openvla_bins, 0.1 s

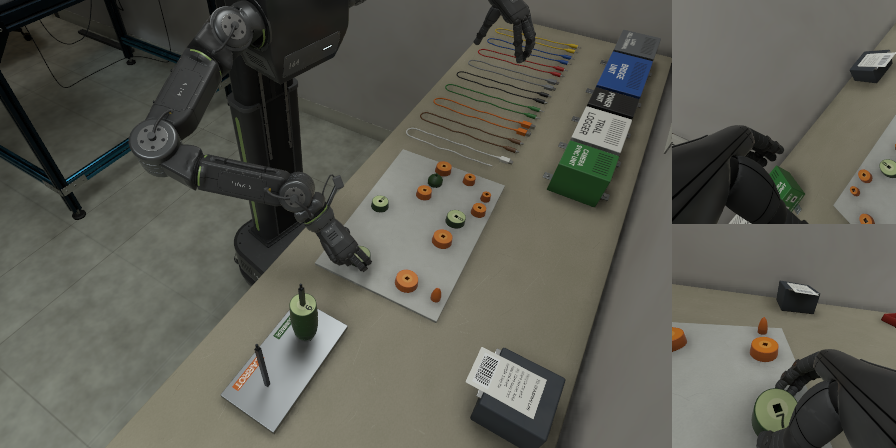R 51 67 1008, 43 43 80, 45 66 -60, 41, tips 13 11 104, 21 65 105, 5 65 105, -8 34 51, -17 33 46. L 328 -353 929, 0 66 75, -71 -52 47, 81, tips 13 10 103, 18 -89 104, 3 -90 105, -11 -90 102, -24 -88 86. Base. Camera 828, 0 -67 -75

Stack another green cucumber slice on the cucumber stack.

128 120 117 128 129 129 85 128 128 128 128 128 128 128 128 128 128 128 128 128 128 128 128 128 128 128 128 128 255 128 128 128 128 128 128 128 128 128 128 128 128 128 128 128 128 128 128
